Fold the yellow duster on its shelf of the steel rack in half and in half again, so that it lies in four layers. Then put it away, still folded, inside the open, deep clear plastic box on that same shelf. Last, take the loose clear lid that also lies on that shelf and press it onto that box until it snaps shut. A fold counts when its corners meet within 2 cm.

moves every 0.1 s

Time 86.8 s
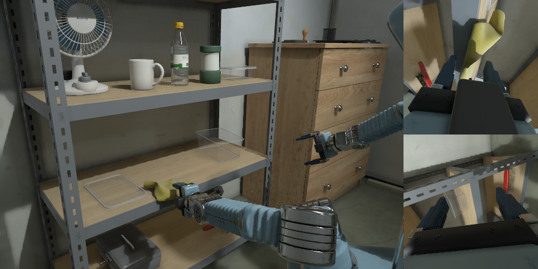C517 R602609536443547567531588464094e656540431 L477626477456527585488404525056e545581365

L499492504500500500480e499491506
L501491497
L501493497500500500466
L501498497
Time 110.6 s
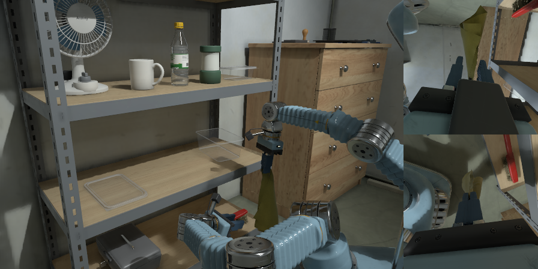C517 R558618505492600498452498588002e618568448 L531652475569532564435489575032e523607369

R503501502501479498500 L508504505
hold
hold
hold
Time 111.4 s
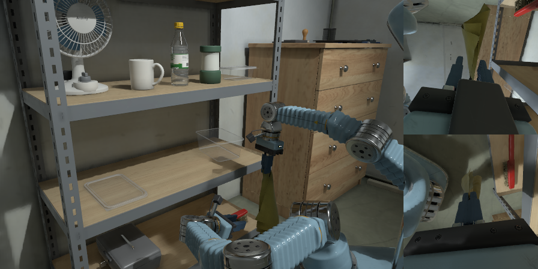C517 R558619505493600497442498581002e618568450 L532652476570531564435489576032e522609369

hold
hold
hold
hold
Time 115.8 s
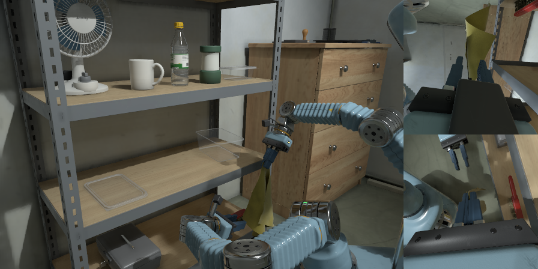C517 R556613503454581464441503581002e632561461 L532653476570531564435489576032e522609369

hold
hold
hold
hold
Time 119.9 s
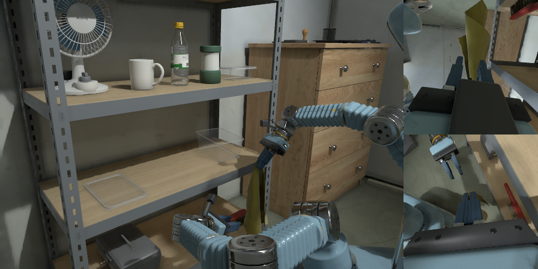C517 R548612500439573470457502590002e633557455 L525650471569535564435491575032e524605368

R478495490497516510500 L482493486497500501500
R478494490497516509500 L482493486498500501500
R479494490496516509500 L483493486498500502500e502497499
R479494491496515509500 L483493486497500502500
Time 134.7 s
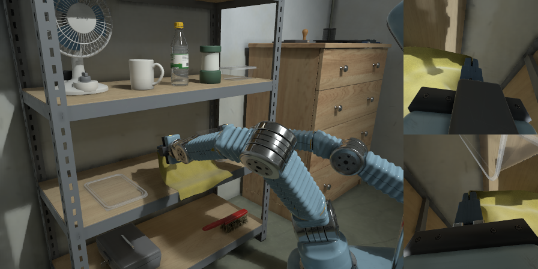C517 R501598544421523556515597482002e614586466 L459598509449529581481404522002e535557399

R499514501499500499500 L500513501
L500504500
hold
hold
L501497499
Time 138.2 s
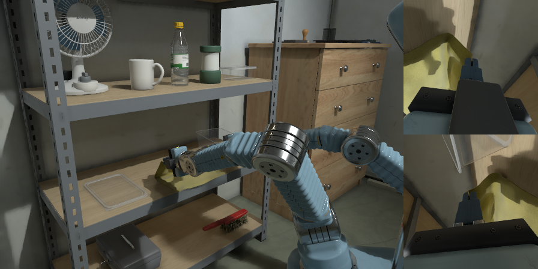C517 R507606535422527556518596479002e617574458 L466606499447531579480405523002e540556394

R516516482498502498500 L515516481500498501500
R514517484499502498500 L514518483
R512517486499502498500e500492486 L512517485499499500500
R510517487499502499500e499495489 L510516487499498500500
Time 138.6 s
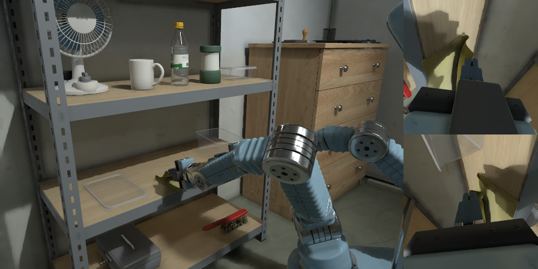C517 R513614529424530558520595476002e618569451 L471614493445531578480405523002e544556390

R509515489e499497491 L509515489
R508515491500501499500e498499491 L508515490500499500500
R507513492500501499500e498500493 L507513491500499500500
R504508494500501500500e498500495 L505508495
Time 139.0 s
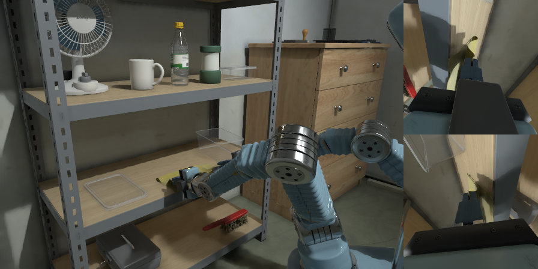C517 R516620525425531559520595476002e618567447 L474620489444531577479405523002e545556390

R502502498
hold
hold
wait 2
R502500498 L502500497499501500500
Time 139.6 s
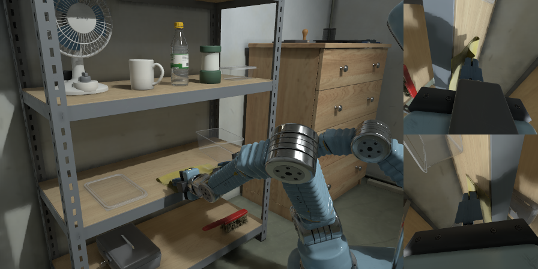C517 R516620525426531559520595476002e618567447 L474620489444531577479405523002e545556390

R504502496 L504501495499502499500
R504503494 L505502494499502499500
R504502495501501500516 L505502495499502498516
R503499497 L503500496
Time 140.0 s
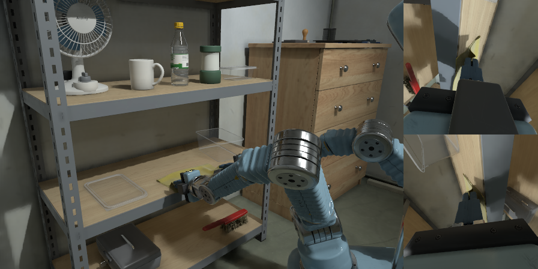C517 R518622523426530560520595476005e618567446 L476622487446533578478406525007e545558386

R501496498 L502496498499502499500
R501497499 L502496499
R502495498 L502495499498501498500
R507496493 L506495493497502496500
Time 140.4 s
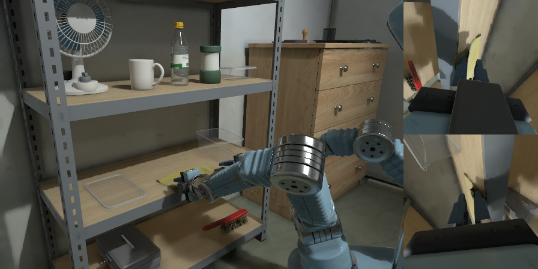C517 R518621522426530560520595477018e618566444 L477621486448535578477406527018e546559384

R512497487 L510496487495503494500
R515498483 L513497484494503493500
R518497484500500499500 L513496487493503493500
R530491492499500497500 L508484495492503494500
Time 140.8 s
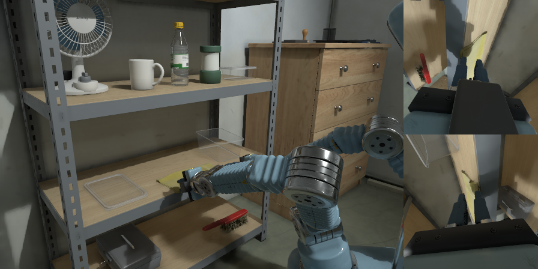C517 R524620517426531560520595477018e622561440 L481620481455546577470411536018e552563376

R544483500498501495500 L504471505491503497540
R553480506498502493500 L503473516488505504540
R553481507498502493540 L505483524485508511540
R553485511498502494540 L505491530483510516540
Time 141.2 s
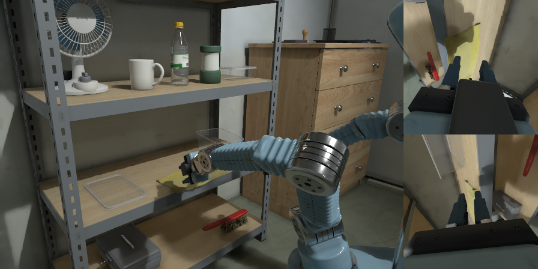C517 R543614517430538561527593474020e637549438 L483611486458557571477418552048e554556383

R555488514498503495540 L506494532482512519540
R555492517498504497540 L506496531483513519532e501478539
R555494519498504498540 L506496529484514518500e499485533
R555495521498504498531 L505496524486516517500e494493521
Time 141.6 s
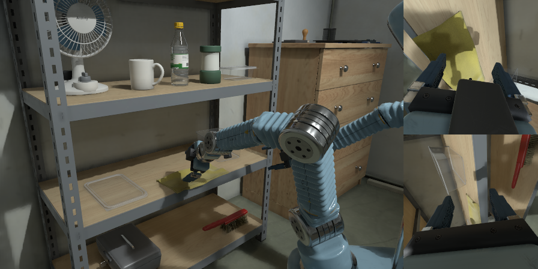C517 R565611524434542562530591470078e653542441 L485610499455562564508431572094e555547399

R556495521499505498500 L505497521488518517500e487500510
R554496520499505498500 L504497517491520515500e480507499
R555497520498504498500 L503497514492522514500
R555496520498504499500 L503497511492523513500
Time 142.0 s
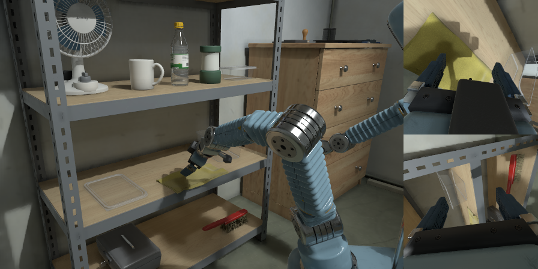C517 R587609532440545565531589467094e668539444 L486609507460562567543448574094e547549400

R552496518499504499500 L503498510493524513500
R533497511499503499500 L503499509494524512500
R513498504 L502499507494525511500
L502500506494526511500
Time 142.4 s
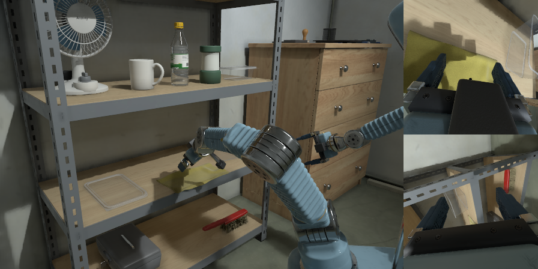C517 R602609537443547567531588464094e679539445 L487609511473563573574465558094e533560395

L503501505494526511500
L503501505494526510500
L503500504494526510500e466538503
L503501503495526510500
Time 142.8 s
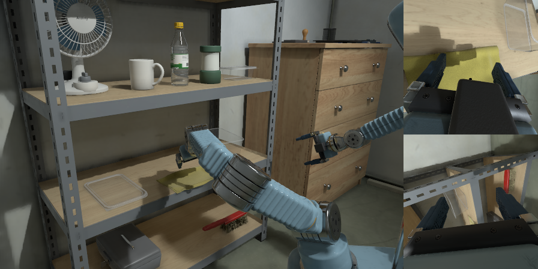C517 R601609537443547567531588464094e678539445 L488610513491567574594481528094e518575394

L503501503495526510500
R501498500 L502502503495525510500
L502503503495523509500
L502508502496519508500
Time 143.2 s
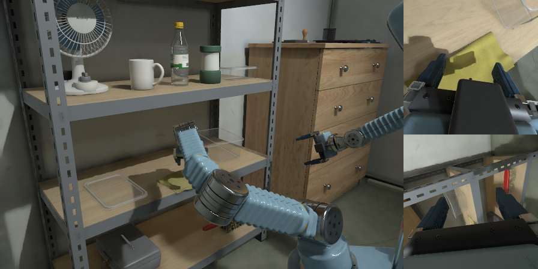C517 R602609537443547567531588464094e679539445 L489612514508572569600496493094e509585399

L501511501497514506500
L501507500498507503500
hold
L500498499
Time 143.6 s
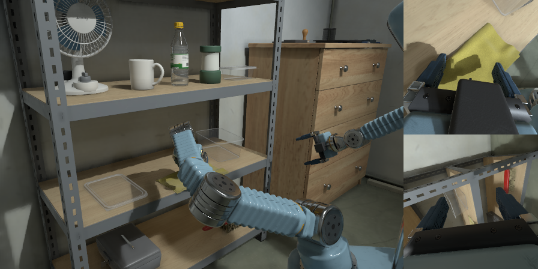C517 R601609537443547567531588464094e679539445 L489615515513574565598500480094e506588402

hold
hold
hold
L501506499
L502513499
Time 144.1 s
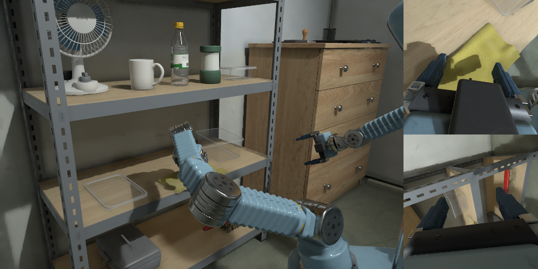C517 R602609537443547567531588464094e679539445 L489616515513575565598500481094e506588402

L501514499501501500500
L501510499
L501507499
L501504500
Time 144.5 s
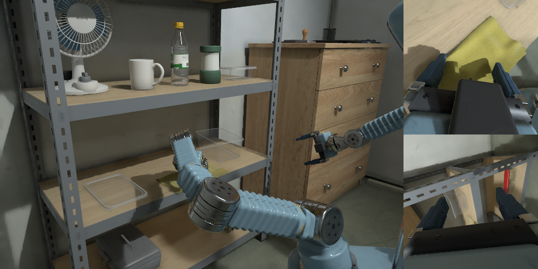C517 R601609537443547567531588464094e679539445 L490622514513574566598501480094e506591400

L500504500
L498503500500498500500e498504500
L490501502500490500500
L480500505500481500500
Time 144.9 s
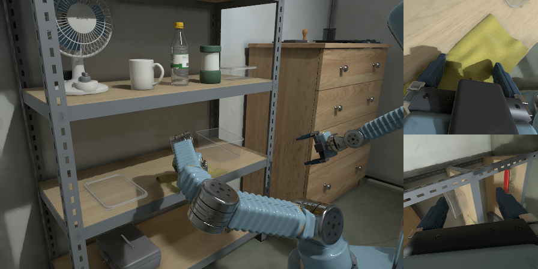C517 R601609537443547567531588464094e679539445 L488623515510574567599500485094e506591400

L475500507500475500500
L475500506500473500500
L476500504500472500500
L477499502500472500500e524455518
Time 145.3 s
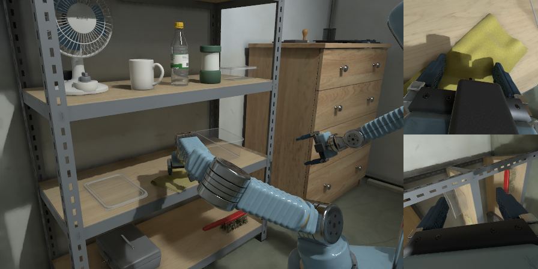C517 R602609537443547567531588464094e678539445 L478623518486574566598500521094e512577403

L479500500499471500500e529452525
L481500498499470500500e535449534
L482500496500470500500e540451541
L482499494500470500500e541457547
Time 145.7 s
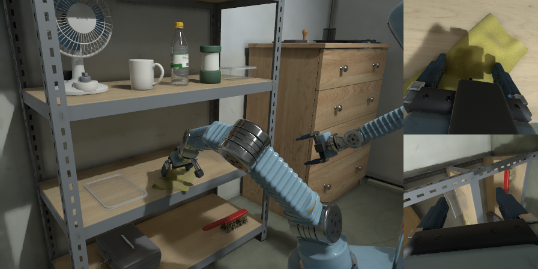C517 R601609537443547567531588464094e678539445 L470623517462574555582499558094e525557416

L482499491500471500500e539465549
L482499488500471500500e535473548
L482499484500472500500e530482544
L482499480500473500500
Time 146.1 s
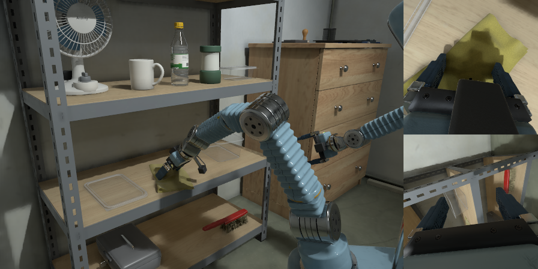C517 R601609537443547567531588464094e678539445 L463623513443574536553499585094e539546434

L483499479500475500500
L485500478500476500500e522494539
L488499478500479500500e518497532
L492499479500483500500e511499520
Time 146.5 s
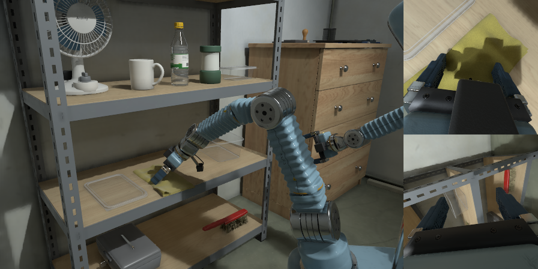C517 R602609537443547567531588464094e678539445 L456623505435574516523499597094e547544447

L496499486500489500500e505500510
hold
L501499498
hold
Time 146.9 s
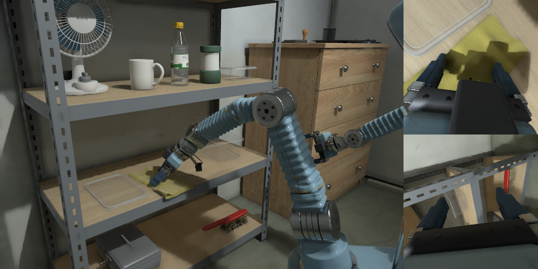C517 R601609537443547567531588464094e678539445 L455623502434574510514500599094e548544449

hold
hold
L502499496500501500500
L502501493500502500500
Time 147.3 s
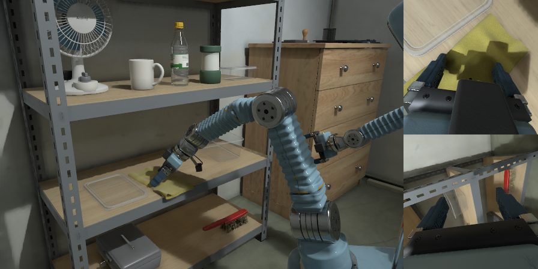C517 R601609537443547567531588464094e678539445 L455623501434574510515500599094e548544448

L503502491499503499500e501498494
L503499491499502499500e511497504
L503486493
L502473495500500500500
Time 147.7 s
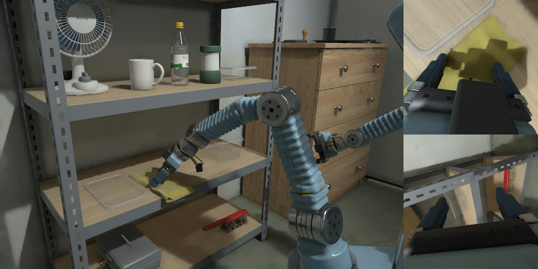C517 R601609537443547567531588464094e678539445 L456621498434575511517500599094e551543447

L501475499
L501488499
hold
hold
hold
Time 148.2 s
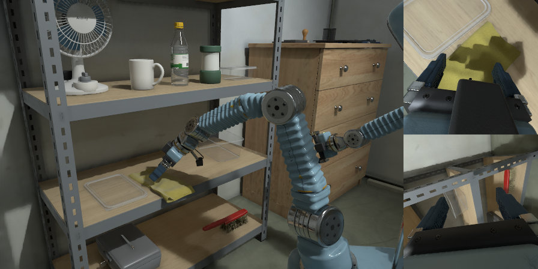C517 R601609537443547567531588464094e679539445 L456616498434574511517500599094e554541447

hold
Le506500510
Le511500518
Le513501521
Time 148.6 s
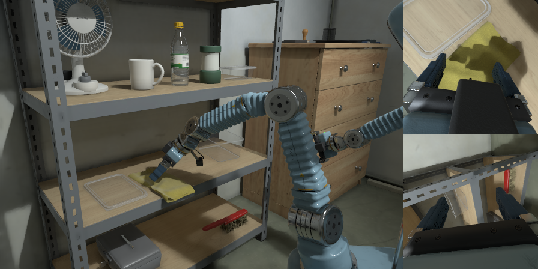C517 R602609537443547567531588464094e679539445 L456616498434574511517500599094e556541451

Le512502520
Le511503520
Le511503519
Le509503517
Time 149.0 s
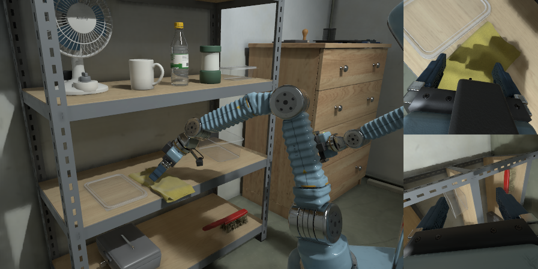C517 R601609537443547567531588464094e678539445 L456616498434574511517500599094e561542458

hold
hold
hold
L489495510510506498462
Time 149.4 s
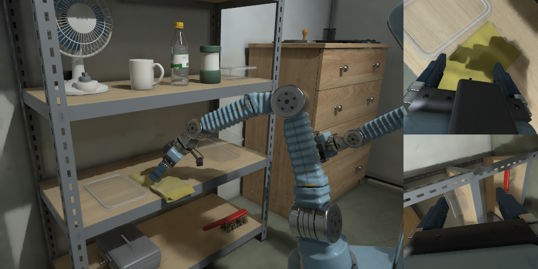C517 R601609537443547567531588464094e678539445 L456616499434574512518499598094e563543461

L477490519521511495500
L473488520527514493500
L477489518526514493500
L485492512523514493500e463514464
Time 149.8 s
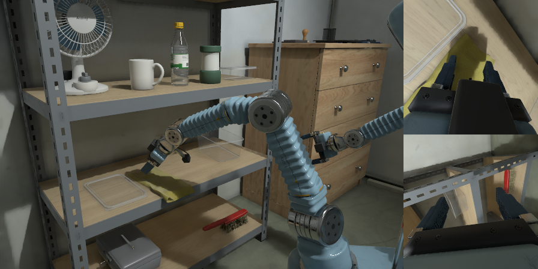C517 R602609537443547567531588464094e678539445 L446613507448570549533464587056e543544440

L493491504520514492500
L503488492519513491500
L516489483520514488500e485511454
L525490473520509486500e495509448
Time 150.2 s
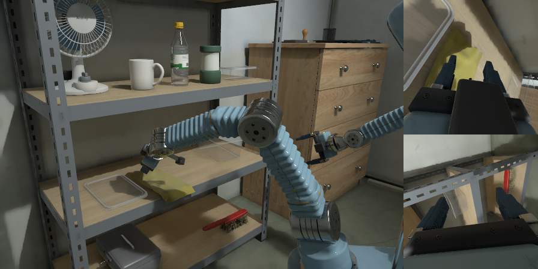C517 R601609537443547567531588464094e679539445 L449610503468560574540438567056e535549426

L531492468520502484500
L535495466519495483500
L537498466518489482500
L538499465517485481500
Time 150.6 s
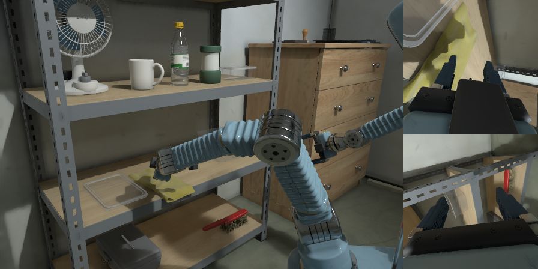C517 R601609537443547567531588464094e679539445 L463609489472546584516416551056e540551403

L538500465517484481500
L538502465517484482500
L537505466517485483500
L533513469516488488500
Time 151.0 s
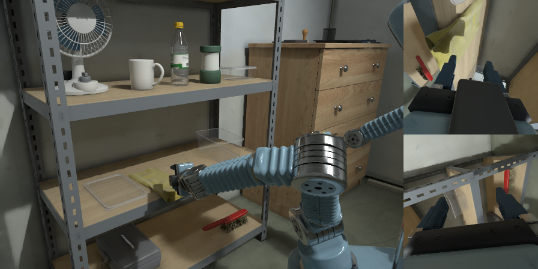C517 R602609537443547567531588464094e678539445 L477611475462533586485406530056e555558380

L528526474514494497500
L521528483510498501500
L512516493
L504503498
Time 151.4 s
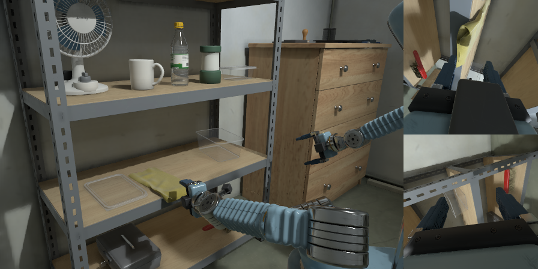C517 R601609537443547567531588464094e678539445 L484619469459523588484403518056e557581360

hold
hold
L510494512504506503488
L519491524508511505500
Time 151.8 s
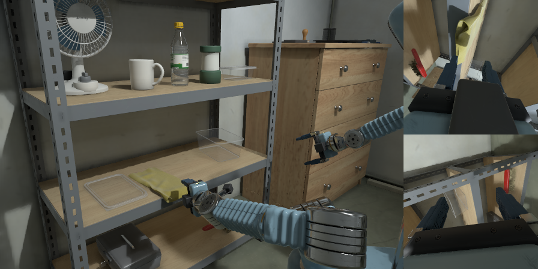C517 R601609537443547567531588464094e678539445 L486619472463519591487402516044e557582359

L521491529509512505500
L517492528507510504500
L511495525505507503500
L505498522503504502500
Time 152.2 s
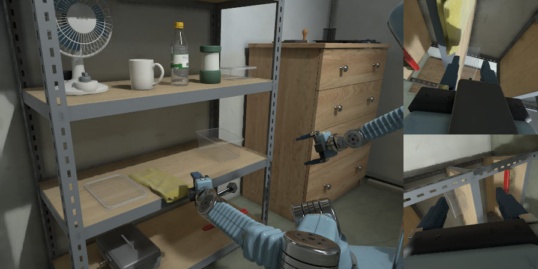C517 R601609537443547567531588464094e678539445 L492617484474509596494400508044e546596357

L500500519
L498501517
L498500511
hold
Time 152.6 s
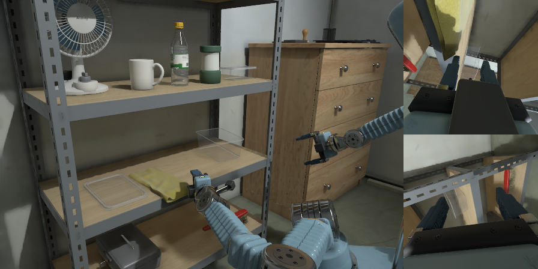C517 R601609537443547567531588464094e678539445 L491617489475508596494400507044e537605359

hold
hold
L501504500
L501508500
L501510500501501500500
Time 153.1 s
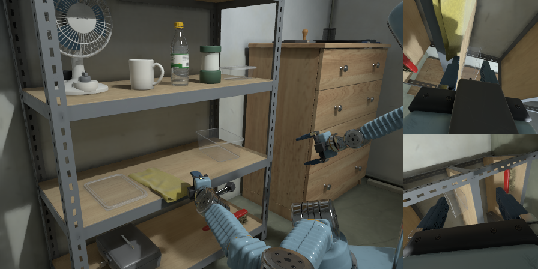C517 R601609537443547567531588464094e678539445 L491619489475508596494400507044e536608359

L501510500
L500511499
L500510499
L501506500
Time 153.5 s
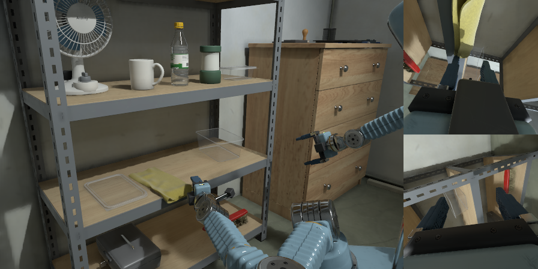C517 R601609537443547567531588464094e678539445 L491624489475508597494400506044e535613359

L501501500
hold
hold
L497498497
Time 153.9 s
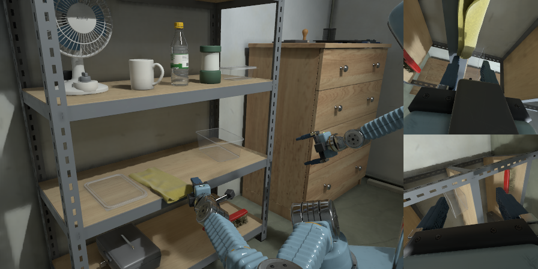C517 R601609537443547567531588464094e678539445 L492625489476508597494400506044e535613359

L494498494
L493498493
L493499494
L493499494
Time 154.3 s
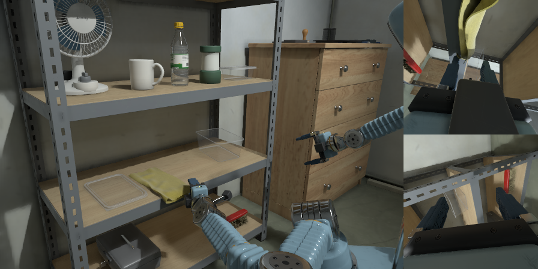C517 R601609537443547567531588464094e678539445 L489625487476508597494400506044e537608359

L493498493
L493498493
L494498494
L495495496e502488502
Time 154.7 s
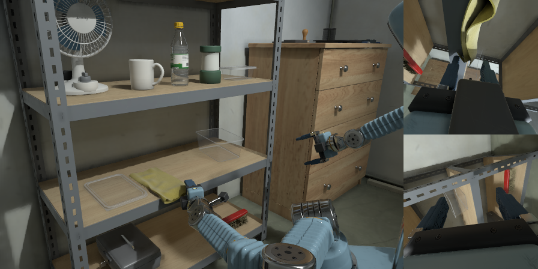C517 R601609537443547567531588464094e678539445 L486625484476508597494400506044e538603359

L498490499e502488502
L500488501e502490501
L501489501500499501482e502491501
L501491500e502493501
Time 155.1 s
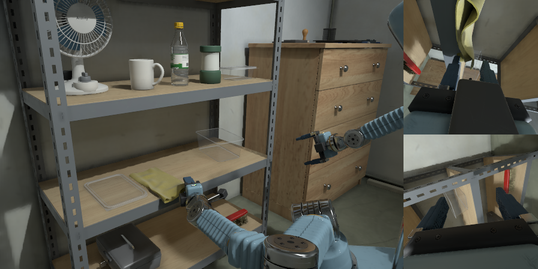C517 R601609537443547567531588464094e678539445 L485621484475508597495400507036e539599360

L501493500500500500500e502495500
L500494499e501497501
L500495499
L500496500
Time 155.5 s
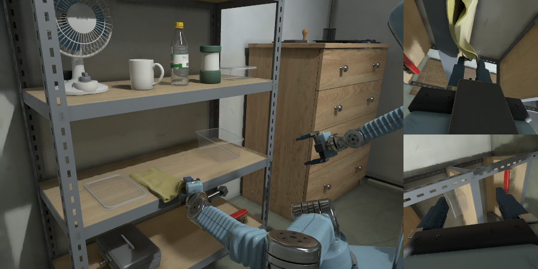C517 R601609537443547567531588464094e678539445 L485619484475508596494400507026e539597360

hold
hold
hold
L502500500500500500518
L504502502
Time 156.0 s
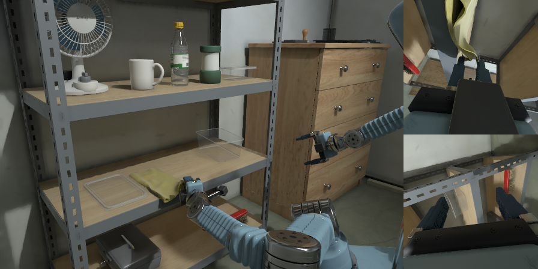C517 R601609537443547567531588464094e678539445 L485619484475508596494400507031e539597360

L505503503
L505503504
L507505505
L510506507
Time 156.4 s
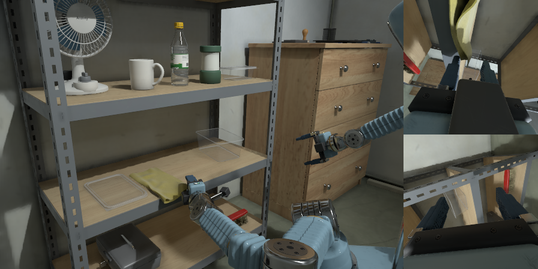C517 R601609537443547567531588464094e678539445 L488622486475508596494400507044e538603359

L511507508
L512506507
L512503498
L510499488
